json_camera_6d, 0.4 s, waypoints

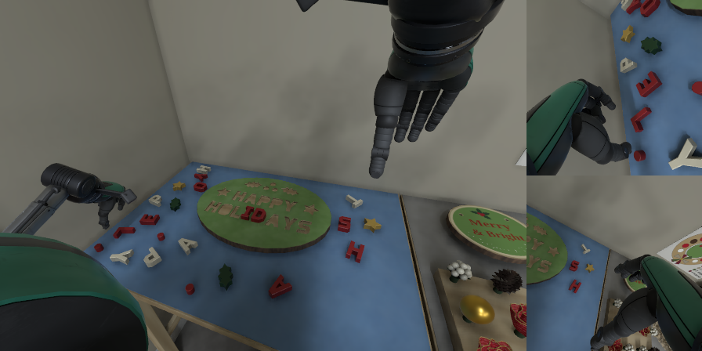R 163 -37 300, 5 84 54, 55 -48 69, 96, tips 15 -12 123, 21 106 124, 4 106 125, -13 107 122, -28 104 102. L -419 111 630, -30 80 53, 0 55 -83, 37, tips 15 -11 124, 15 -83 125, 6 -44 74, -10 -40 66, -21 -39 59. Base. Head 33 29. Camera 521, -4 -83 -55
{"right": {"position": [0.163, -0.037, 0.300], "rotation": [-0.836, -0.266, 0.479, 0.546, -0.477, 0.688], "gripper": 0.096, "thumb": [0.015, -0.012, 0.123], "index": [0.021, 0.106, 0.124], "middle": [0.004, 0.106, 0.125], "ring": [-0.013, 0.107, 0.122], "little": [-0.028, 0.104, 0.102]}, "left": {"position": [-0.419, 0.111, 0.630], "rotation": [0.955, 0.250, 0.160, -0.005, 0.552, -0.834], "gripper": 0.037, "thumb": [0.015, -0.011, 0.124], "index": [0.015, -0.083, 0.125], "middle": [0.006, -0.044, 0.074], "ring": [-0.010, -0.040, 0.066], "little": [-0.021, -0.039, 0.059]}, "base": [0.000, 0.000, 0.000], "head": [0.580, 0.512]}

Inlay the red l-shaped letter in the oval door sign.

{"right": {"position": [0.163, -0.036, 0.298], "rotation": [-0.836, -0.269, 0.478, 0.546, -0.480, 0.686], "gripper": 0.096, "thumb": [0.015, -0.012, 0.123], "index": [0.021, 0.106, 0.124], "middle": [0.004, 0.106, 0.125], "ring": [-0.013, 0.107, 0.122], "little": [-0.028, 0.104, 0.102]}, "left": {"position": [-0.419, 0.111, 0.629], "rotation": [0.957, 0.244, 0.158, -0.004, 0.555, -0.832], "gripper": 0.037, "thumb": [0.015, -0.011, 0.124], "index": [0.015, -0.083, 0.125], "middle": [0.006, -0.044, 0.074], "ring": [-0.010, -0.040, 0.066], "little": [-0.021, -0.039, 0.060]}, "base": [0.034, 0.007, -0.036], "head": [0.580, 0.511]}
